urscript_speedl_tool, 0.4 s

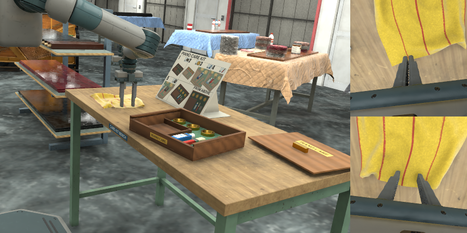R -194 512 1893, 0 100 0, 90 0 43, 47. L -243 473 2100, 1 100 0, -93 1 -37, 3. Base. Camera 526, 2 28 96, 100 -9 0

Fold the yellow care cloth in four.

speedl(in_tool([0.000, 0.000, 0.000, 0.00, 0.00, 0.00]), a=5) # right
rq_move(162) # right
speedl(in_tool([0.017, 0.061, 0.003, -0.01, -0.02, -0.13]), a=5) # left
rq_move(154) # left
set_base([0.000, 0.000, 0.000])
